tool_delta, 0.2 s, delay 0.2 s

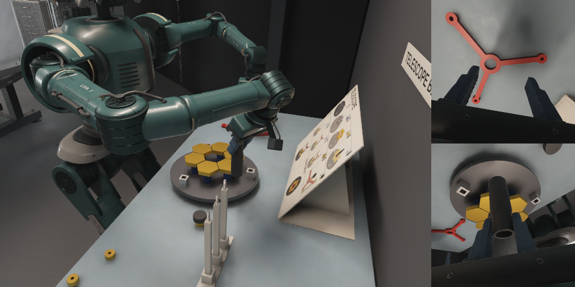R 59 393 668, -30 87 38, -78 0 -62, 27. L 145 471 1086, -1 100 0, 99 0 -16, 69. Base. Camera 1382, 1 50 87, 100 -1 0

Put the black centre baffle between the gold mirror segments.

R415485551460499434473 L500500500 B500500500
